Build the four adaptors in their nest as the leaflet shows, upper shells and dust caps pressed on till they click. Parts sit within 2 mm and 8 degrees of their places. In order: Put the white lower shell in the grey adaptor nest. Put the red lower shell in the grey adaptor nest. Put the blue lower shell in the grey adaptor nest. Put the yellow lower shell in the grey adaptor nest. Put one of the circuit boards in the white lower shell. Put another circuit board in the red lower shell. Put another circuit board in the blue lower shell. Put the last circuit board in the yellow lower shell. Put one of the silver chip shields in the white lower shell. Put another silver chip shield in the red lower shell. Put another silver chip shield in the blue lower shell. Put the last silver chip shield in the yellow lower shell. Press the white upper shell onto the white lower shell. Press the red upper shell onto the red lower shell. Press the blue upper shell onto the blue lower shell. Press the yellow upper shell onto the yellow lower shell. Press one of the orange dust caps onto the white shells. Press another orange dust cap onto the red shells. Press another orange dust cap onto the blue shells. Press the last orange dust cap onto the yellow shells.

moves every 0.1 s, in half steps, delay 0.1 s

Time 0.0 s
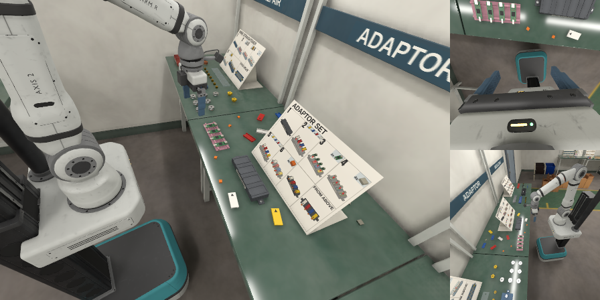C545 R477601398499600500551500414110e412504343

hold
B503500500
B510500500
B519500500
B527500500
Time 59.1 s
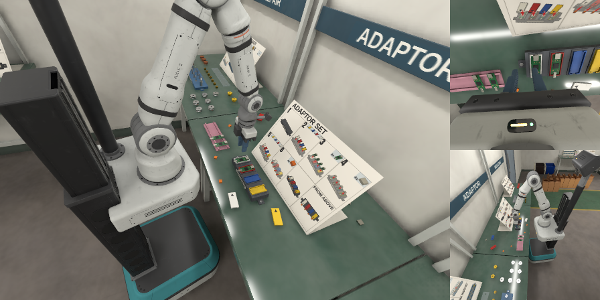C545 R525655407500600500534500406029e488513386

R439512602
R440522598501498502500
R445530591501496502500
R456538572
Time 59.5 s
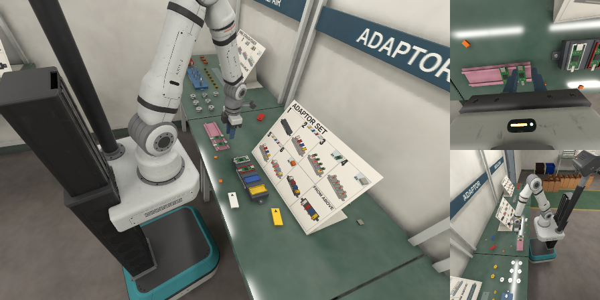C545 R512657427500600499535500406029e483515398

R469542551
R483536527
R493526511
R498516501
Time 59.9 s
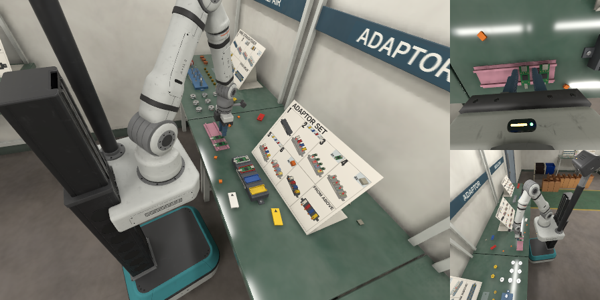C545 R505665439499600499537500407029e483520409

R500510500
hold
hold
hold
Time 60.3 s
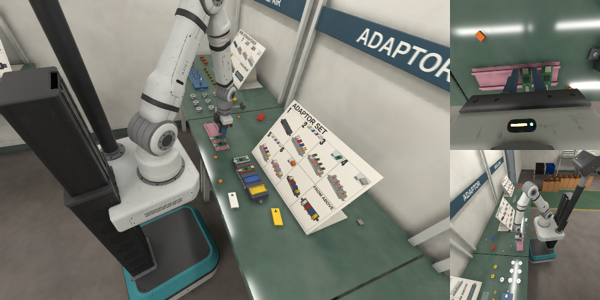C545 R505667439499600500537500407029e485522411

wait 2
R500504497
R500508497500500500495
R500510497
R500508500
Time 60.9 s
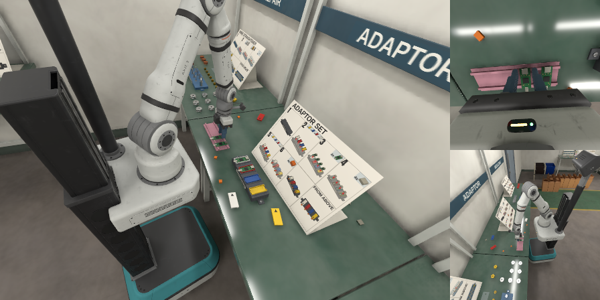C545 R505668439499600500537500407029e485523412

R500504500500500500505
R500500500500500500515
R500500500500500500496
hold
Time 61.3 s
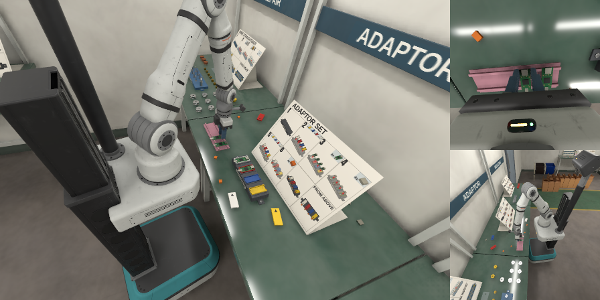C545 R505669439499600500537500407024e486523412

hold
hold
hold
hold
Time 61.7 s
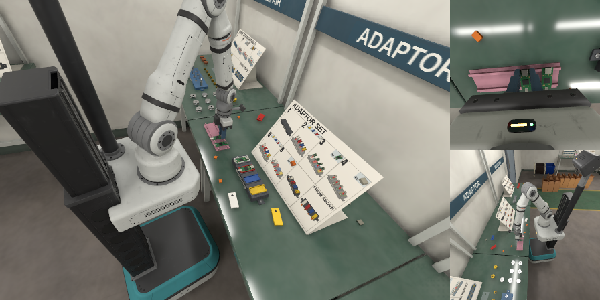C545 R505669439499600500537500407020e486523413

R500498500500500500480
hold
hold
hold
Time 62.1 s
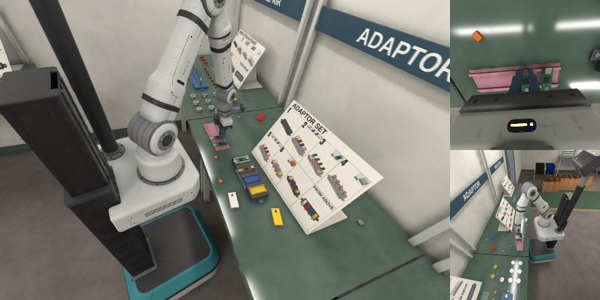C545 R505669439499600500537500407012e486523412

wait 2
R500486497
R505472493
R520456474
R538450448501500502500
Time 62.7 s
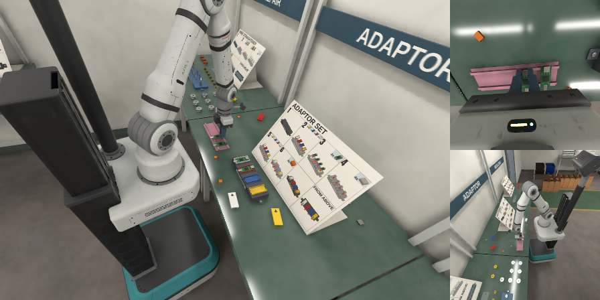C545 R506666438499600500537500407012e485521410

R552452424503502503500
R558462409503502503500
R561472404501502502500
R561478401501502502500
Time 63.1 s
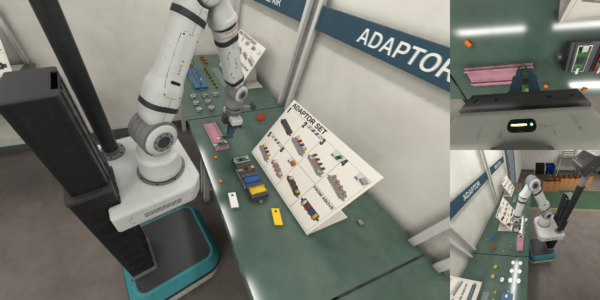C545 R515657424497600502536503407012e485515395

R559486398501502502500
R557492396501502502500
R556498398501502504500
R555504396501502504500
